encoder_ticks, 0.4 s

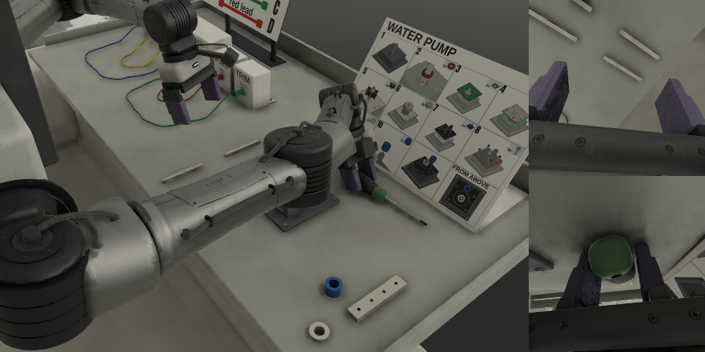R joints 83 -2 -102 37 72 -94 -53, 680 -92 20, 4 -47 -88, 100 8 0, 39. L joints 95 48 -88 126 93 -78 11, 428 143 174, 10 -23 -97, -92 -40 0, 94. Torso joints 580. Base. Camera 31 -610 687, 47 62 -64, 80 -59 1
2988,2024,886,2472,2872,982,1445,39,3130,2599,1047,3480,3108,1157,2175,94,580,0,0,2048

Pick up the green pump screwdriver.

2988,2024,886,2472,2872,982,1445,0,3130,2599,1047,3480,3108,1157,2176,94,580,0,0,2048
